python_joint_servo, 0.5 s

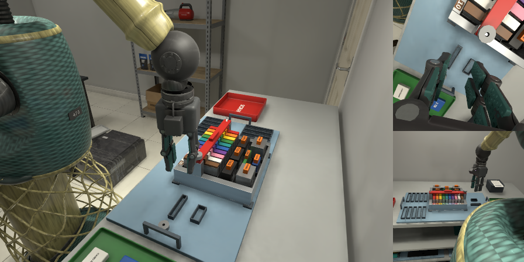R joints 159 2 5 117 -4 -42 93, 637 -188 1036, 0 1 -100, 100 7 0, 36. Torso joints 579. Base. Camera 784 -605 1372, -22 83 -51, 97 25 -1
arm.servo_j([2.774, 0.030, 0.086, 2.045, -0.074, -0.733, 1.628])
arm.gripper.move(0.036)
torso.move(0.579)
base.move(0.000, 0.000, 0.000)

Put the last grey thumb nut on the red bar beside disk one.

arm.servo_j([2.728, 0.052, -0.043, 2.122, -0.060, -0.604, 1.683])
